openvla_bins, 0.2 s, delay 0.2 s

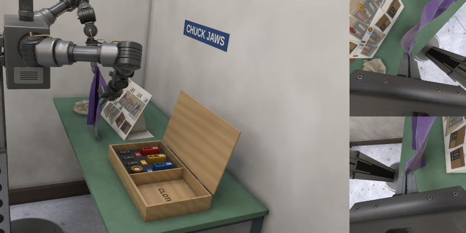R -369 -76 1816, -56 48 67, 74 -7 67, 2. L -444 -261 1973, 4 98 21, -59 20 -78, 2. Base. Camera 880, 12 -93 -35

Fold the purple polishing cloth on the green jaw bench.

132 120 121 118 140 122 0 126 132 132 124 147 130 1 128 128 128
